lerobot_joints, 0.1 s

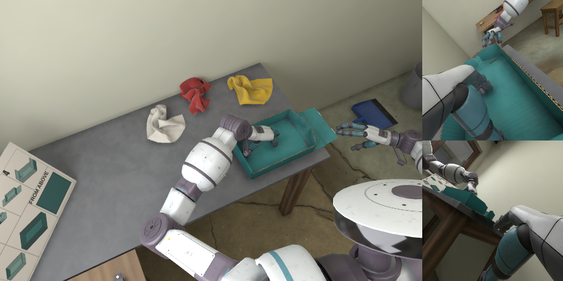R joints 32 54 -19 76 156 -58 -113, 645 -412 683, 42 64 -64, 36 54 76, 119, tips 21 -14 152, 29 130 153, 6 130 155. L joints 76 33 -58 99 74 -66 -31, 681 -8 761, 1 -1 -100, -15 99 -2, 110, tips 21 8 153, 30 -123 155, 6 -123 154. Torso joints 403. Base. Camera 47 354 2007, 51 -12 -85, -29 -96 -4
{"right_j1.pos": 32.1, "right_j2.pos": 54.1, "right_j3.pos": -19.1, "right_j4.pos": 76.0, "right_j5.pos": 156.5, "right_j6.pos": -58.3, "right_j7.pos": -113.0, "right_grip.pos": 100, "right_thumb_x.pos": 21.3, "right_thumb_y.pos": -13.8, "right_thumb_z.pos": 151.8, "right_index_x.pos": 29.5, "right_index_y.pos": 130.1, "right_index_z.pos": 153.4, "right_middle_x.pos": 5.7, "right_middle_y.pos": 130.5, "right_middle_z.pos": 154.8, "left_j1.pos": 76.0, "left_j2.pos": 32.8, "left_j3.pos": -57.5, "left_j4.pos": 99.1, "left_j5.pos": 73.7, "left_j6.pos": -66.0, "left_j7.pos": -31.3, "left_grip.pos": 92, "left_thumb_x.pos": 21.1, "left_thumb_y.pos": 7.8, "left_thumb_z.pos": 152.9, "left_index_x.pos": 29.8, "left_index_y.pos": -122.5, "left_index_z.pos": 154.9, "left_middle_x.pos": 6.2, "left_middle_y.pos": -122.8, "left_middle_z.pos": 153.5, "t1.pos": 403.2, "forward.pos": 0.0, "left.pos": 0.0, "turn_left.pos": 0.0}

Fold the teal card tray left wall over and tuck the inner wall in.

{"right_j1.pos": 33.4, "right_j2.pos": 49.3, "right_j3.pos": -16.5, "right_j4.pos": 72.3, "right_j5.pos": 152.5, "right_j6.pos": -62.3, "right_j7.pos": -112.4, "right_grip.pos": 100, "right_thumb_x.pos": 21.1, "right_thumb_y.pos": -13.5, "right_thumb_z.pos": 151.7, "right_index_x.pos": 29.6, "right_index_y.pos": 130.5, "right_index_z.pos": 152.9, "right_middle_x.pos": 5.7, "right_middle_y.pos": 130.6, "right_middle_z.pos": 154.9, "left_j1.pos": 75.9, "left_j2.pos": 32.5, "left_j3.pos": -58.1, "left_j4.pos": 98.2, "left_j5.pos": 73.5, "left_j6.pos": -66.3, "left_j7.pos": -31.6, "left_grip.pos": 91, "left_thumb_x.pos": 21.0, "left_thumb_y.pos": 5.9, "left_thumb_z.pos": 153.4, "left_index_x.pos": 29.7, "left_index_y.pos": -122.1, "left_index_z.pos": 154.6, "left_middle_x.pos": 6.0, "left_middle_y.pos": -122.9, "left_middle_z.pos": 154.6, "t1.pos": 402.8, "forward.pos": 0.0, "left.pos": -0.1, "turn_left.pos": 0.0}
